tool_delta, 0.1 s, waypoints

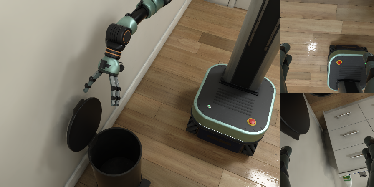R -144 810 630, -30 69 -65, 81 -18 -56, 126, tips 0 -75 146, 12 74 147, -12 74 147. L 593 849 485, 0 100 0, -90 0 43, 126, tips 0 75 145, 12 -74 147, -12 -74 147. Camera 1499, 1 78 62, 100 -1 0

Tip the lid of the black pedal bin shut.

R500499499500500500500 L500500500500500500500
